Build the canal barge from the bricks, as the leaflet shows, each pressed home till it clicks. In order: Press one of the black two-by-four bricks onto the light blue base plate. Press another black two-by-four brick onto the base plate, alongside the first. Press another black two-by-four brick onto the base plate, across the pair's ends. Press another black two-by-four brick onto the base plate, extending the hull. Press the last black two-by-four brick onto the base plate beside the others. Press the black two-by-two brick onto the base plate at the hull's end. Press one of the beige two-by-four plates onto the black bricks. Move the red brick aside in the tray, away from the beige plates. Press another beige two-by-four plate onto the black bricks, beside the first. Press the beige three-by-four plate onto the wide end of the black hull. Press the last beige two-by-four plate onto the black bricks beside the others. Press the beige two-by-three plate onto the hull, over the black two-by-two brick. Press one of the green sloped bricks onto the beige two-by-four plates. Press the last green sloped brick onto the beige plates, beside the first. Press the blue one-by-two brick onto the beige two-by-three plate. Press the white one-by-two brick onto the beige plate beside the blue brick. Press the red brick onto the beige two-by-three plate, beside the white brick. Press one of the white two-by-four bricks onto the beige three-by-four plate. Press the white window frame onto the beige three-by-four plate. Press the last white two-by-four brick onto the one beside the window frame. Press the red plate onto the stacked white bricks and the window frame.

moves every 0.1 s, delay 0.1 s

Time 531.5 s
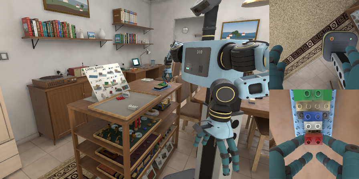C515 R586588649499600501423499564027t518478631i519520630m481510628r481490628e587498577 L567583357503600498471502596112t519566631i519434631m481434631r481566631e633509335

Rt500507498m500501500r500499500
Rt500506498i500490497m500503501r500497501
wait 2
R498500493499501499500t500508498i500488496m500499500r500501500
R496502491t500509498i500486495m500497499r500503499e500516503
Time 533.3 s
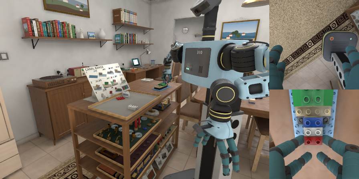C515 R585590648500600499424501565027t518477631i519520630m481512629r481489628e588500577 L567583357503600499471502596112t519566631i519434631m481434631r481566631e633510335

hold
Rt500504499i500494498
Rt500499500i500499500m500501500r500499500
Rt500498500i500502500m500503501r500497501
Rt500496500i500504500m500506501r500494501
Rt500490500i500511500m500516502r500484502
Rt500490500m500517502r500483502
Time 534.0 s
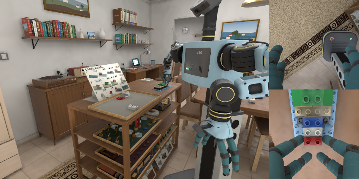C515 R585590648500600499424501565033t518474631i519523631m481514628r481487628e588500577 L567583357503600498471502596112t519566631i519434631m481434631r481566631e633510335

Rt500496500i500507500m500514502r500485502
R500499494m500509501
Rm500505501r500495501
hold
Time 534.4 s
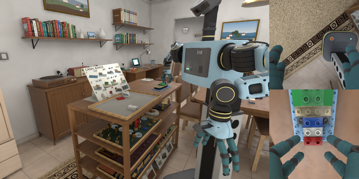C515 R585590648500600499424501565047t518468631i519531631m481529630r481471630e588500577 L567583357503600498471502596112t519566631i519434631m481434631r481566631e633510335

hold
R500495495r500499500
R499491495
R499486495
R499483495
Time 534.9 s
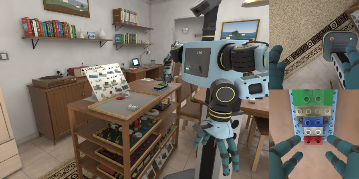C515 R585589648500600499424501565047t518468631i519531631m481531631r481469631e588499577 L567583357503600498471502596112t519566631i519434631m481434631r481566631e633510335

R500482494501500501500
R501485493
R501490494501500501500
hold
